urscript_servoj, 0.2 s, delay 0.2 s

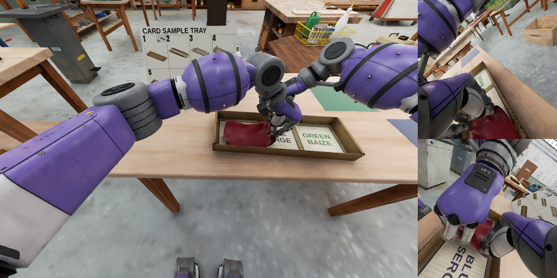R joints 108 47 -80 70 117 -76 -64, 562 -210 925, -7 1 -100, 11 99 0, 0, tips 16 38 125, 22 51 126, 5 51 126, -13 47 122. L joints 105 0 -78 75 83 -62 -23, 481 -207 927, 7 0 -100, 4 100 0, 0, tips 15 -38 125, 22 -49 125, 8 -51 127, -13 -48 122. Torso joints 400. Base. Camera 172 3 1273, 62 3 -79, 4 -100 0
servoj([1.8873, 0.8208, -1.3955, 1.2282, 2.0488, -1.3207, -1.1181]) # right
rq_move(255) # right
set_thumb([0.016, 0.038, 0.125]) # right
set_index([0.022, 0.051, 0.126]) # right
set_middle([0.005, 0.051, 0.126]) # right
set_ring([-0.013, 0.047, 0.122]) # right
servoj([1.8280, -0.0052, -1.3609, 1.3107, 1.4506, -1.0829, -0.3948]) # left
rq_move(255) # left
set_thumb([0.015, -0.038, 0.125]) # left
set_index([0.022, -0.049, 0.125]) # left
set_middle([0.008, -0.051, 0.127]) # left
set_ring([-0.013, -0.048, 0.122]) # left
set_torso([0.400])
set_base([0.000, 0.000, 0.0000])

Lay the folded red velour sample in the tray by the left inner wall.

servoj([1.9105, 0.7746, -1.3898, 1.2269, 2.0334, -1.3211, -1.0638]) # right
set_thumb([0.019, 0.072, 0.108]) # right
set_index([0.018, 0.029, 0.116]) # right
set_middle([0.005, 0.041, 0.120]) # right
set_ring([-0.013, 0.048, 0.122]) # right
servoj([1.8376, 0.0602, -1.3363, 1.3684, 1.4711, -1.1106, -0.4017]) # left
set_thumb([0.019, -0.074, 0.107]) # left
set_index([0.019, -0.031, 0.115]) # left
set_middle([0.005, -0.037, 0.119]) # left
set_ring([-0.013, -0.048, 0.121]) # left
set_base([0.000, 0.000, -0.0001])
